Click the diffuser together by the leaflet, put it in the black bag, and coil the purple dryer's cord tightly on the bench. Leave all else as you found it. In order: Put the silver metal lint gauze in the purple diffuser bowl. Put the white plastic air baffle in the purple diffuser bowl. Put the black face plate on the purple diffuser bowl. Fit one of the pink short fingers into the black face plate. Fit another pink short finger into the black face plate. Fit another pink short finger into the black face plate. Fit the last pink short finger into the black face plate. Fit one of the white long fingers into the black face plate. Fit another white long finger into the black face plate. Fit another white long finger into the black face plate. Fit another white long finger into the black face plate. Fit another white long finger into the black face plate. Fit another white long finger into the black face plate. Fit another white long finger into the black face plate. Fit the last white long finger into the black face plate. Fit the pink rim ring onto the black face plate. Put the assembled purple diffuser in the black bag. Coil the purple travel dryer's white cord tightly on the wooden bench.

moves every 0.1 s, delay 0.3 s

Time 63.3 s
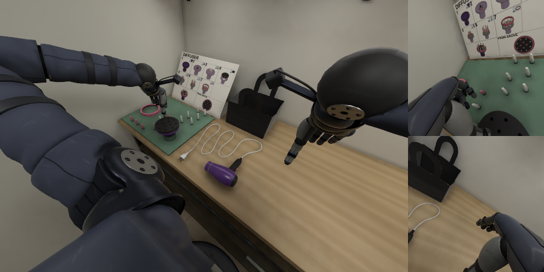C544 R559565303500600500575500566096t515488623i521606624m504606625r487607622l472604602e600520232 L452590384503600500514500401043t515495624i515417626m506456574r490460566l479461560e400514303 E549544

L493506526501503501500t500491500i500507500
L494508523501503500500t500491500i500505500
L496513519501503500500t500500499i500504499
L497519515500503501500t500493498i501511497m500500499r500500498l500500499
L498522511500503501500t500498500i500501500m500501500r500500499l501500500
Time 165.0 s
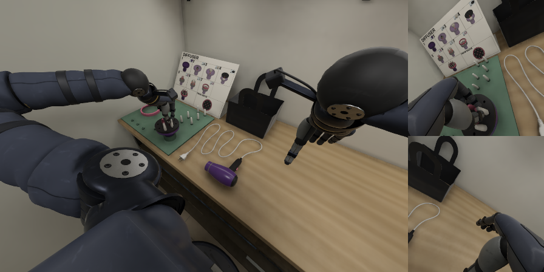C544 R559565303500600500575500566096t515488623i521606624m504606625r487607622l472604602e600520232 L463588362500600500468500405000t516463625i517444626m506455562r490457556l478458551e389529292 E549544

Lt503490496i501510496
L500502500
L500503500
L500504500t502490497
L500504500
L500504499
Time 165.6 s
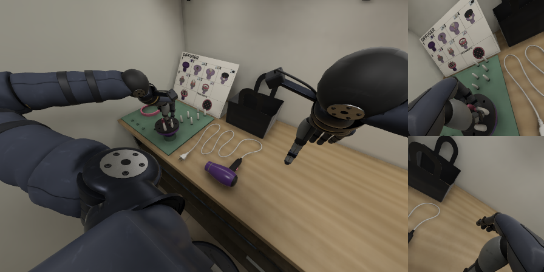C544 R559565303500600500575500566096t515488623i521606624m504606625r487607622l472604602e600520232 L463589362500600500468500405000t516463624i516444625m506455562r490457556l478458551e390529292 E549544

hold
L500502500
hold
hold
L500500500
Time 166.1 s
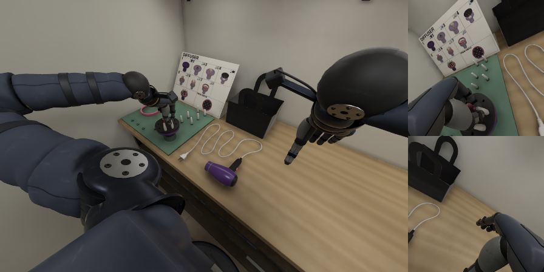C544 R559565303500600500575500566096t515488623i521606624m504606625r487607622l472604602e600520232 L463590362500600500468500405000t516463624i516444625m506455562r490457556l478458551e390529292 E549544

L500501500
L500500499
hold
L499501499
L499502500
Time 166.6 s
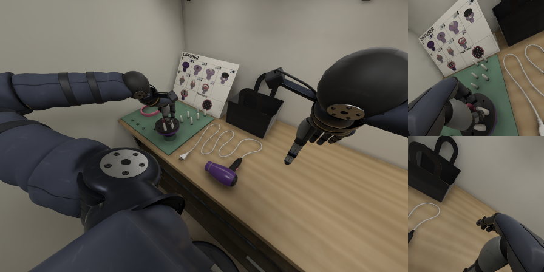C544 R559565303500600500575500566096t515488623i521606624m504606625r487607622l472604602e600520232 L463590362500600500468500405000t516463624i516444625m506455562r490457556l478458551e390529292 E549544

hold
L500503500
hold
hold
L499503500
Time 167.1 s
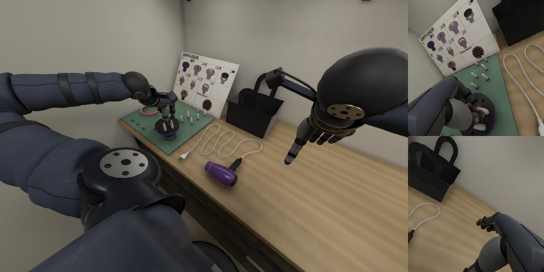C544 R559565303500600500575500566096t515488623i521606624m504606625r487607622l472604602e600520232 L463590361500600500468500405000t516463624i516444625m506455562r490457556l478458551e389529292 E549544

L499504500
hold
L500504500
L500505500
hold
